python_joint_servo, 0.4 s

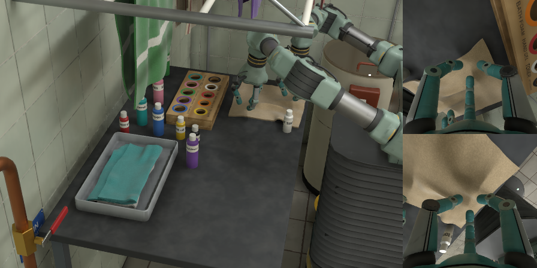R joints 105 31 -79 112 -118 127 39, 420 -114 53, 2 0 -100, -100 -1 -2, 32, tips 0 -24 147, 20 12 146, -21 12 146. L joints 116 3 -107 71 -97 99 33, 559 -25 46, 12 0 -99, 99 1 12, 31, tips 0 24 147, 20 -12 146, -20 -11 147. Torso joints 54. Base. Camera 341 1556 1027, 19 -80 -57, -97 -25 3
right.servo_j([1.826, 0.541, -1.384, 1.962, -2.056, 2.217, 0.674])
right.gripper.move(0.032)
right.move_thumb(0.000, -0.024, 0.147)
right.move_index(0.020, 0.012, 0.146)
right.move_middle(-0.021, 0.012, 0.146)
left.servo_j([2.026, 0.059, -1.870, 1.232, -1.688, 1.720, 0.578])
left.gripper.move(0.031)
left.move_thumb(0.000, 0.024, 0.147)
left.move_index(0.020, -0.012, 0.146)
left.move_middle(-0.020, -0.011, 0.147)
torso.move(0.054)
base.move(0.000, 0.000, 0.000)

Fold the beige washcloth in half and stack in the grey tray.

right.servo_j([1.853, 0.651, -1.485, 1.812, -2.066, 2.189, 0.417])
right.gripper.move(0.047)
right.move_thumb(0.000, -0.032, 0.147)
right.move_index(0.028, 0.016, 0.146)
right.move_middle(-0.028, 0.016, 0.146)
left.servo_j([2.036, 0.065, -1.847, 1.311, -1.647, 1.763, 0.625])
left.gripper.move(0.045)
left.move_thumb(0.000, 0.032, 0.147)
left.move_index(0.027, -0.016, 0.146)
left.move_middle(-0.027, -0.016, 0.147)
